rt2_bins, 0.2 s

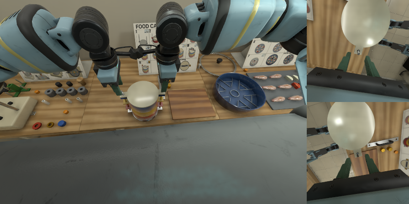R 417 -72 226, 0 0 -100, 100 -1 0, 43. L 420 106 224, 0 0 -100, -100 1 0, 43. Base. Head -6 60. Camera 151 -7 552, 49 -5 -87, -10 -99 0

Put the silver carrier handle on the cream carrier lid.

0 135 125 128 128 128 139 156 129 138 129 128 128 137 156 128 128 128 128 128
